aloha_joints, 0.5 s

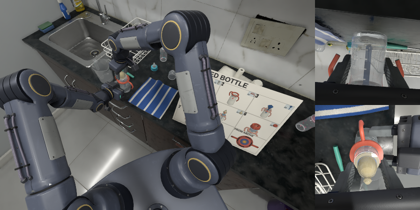R joints -16 49 -2 76 -18 48 -7, 602 -64 133, 20 12 -97, -52 85 0, 46. L joints -11 67 -5 92 -54 -42 10, 604 -65 51, 55 -75 -37, 80 60 0, 56. Torso joints 578. Base. Head -23 59. Camera 36 -26 716, 47 -20 -86, -39 -92 0
[-0.183, 1.173, -0.095, 1.612, -0.938, -0.730, 0.173, 0.51, -0.283, 0.862, -0.041, 1.327, -0.317, 0.832, -0.126, 0.42, 0.578, 0.000, 0.000, 0.000, -0.398, 1.029]

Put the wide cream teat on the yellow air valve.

[-0.184, 1.174, -0.096, 1.612, -0.938, -0.726, 0.173, 0.42, -0.291, 0.834, -0.036, 1.310, -0.312, 0.878, -0.131, 0.42, 0.578, 0.000, 0.000, 0.000, -0.396, 1.028]
